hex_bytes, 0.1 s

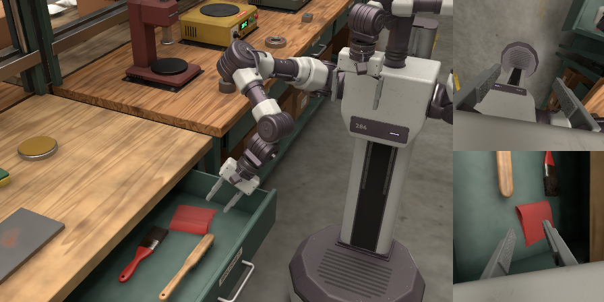R -32 935 1147, -59 79 -15, -80 -56 21, 52. L 351 637 1232, 0 100 0, -89 0 45, 104. Camera 1757, 0 55 84, 100 0 0

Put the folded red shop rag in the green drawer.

82D86C74681A81A80273E800800800800800800000
